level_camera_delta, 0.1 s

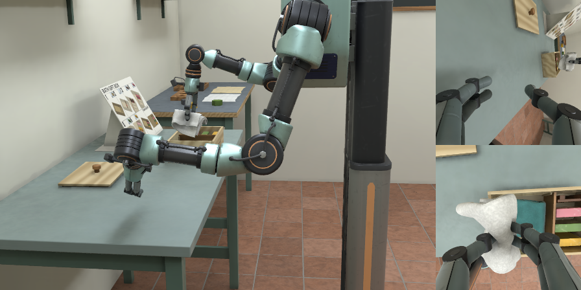R -119 385 2035, -14 99 2, 14 0 99, 14, tips 0 -23 146, 12 8 147, -12 8 147. L -227 451 1451, -4 60 80, 29 -76 58, 50, tips 0 34 146, 12 -33 147, -12 -33 147. Base. Camera 563, -1 24 97, 100 2 0

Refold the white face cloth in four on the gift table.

R493494484500500503486t500523491i500483492m500484492 L500500500500500500499t500501500i500500500m500500500 B500500500
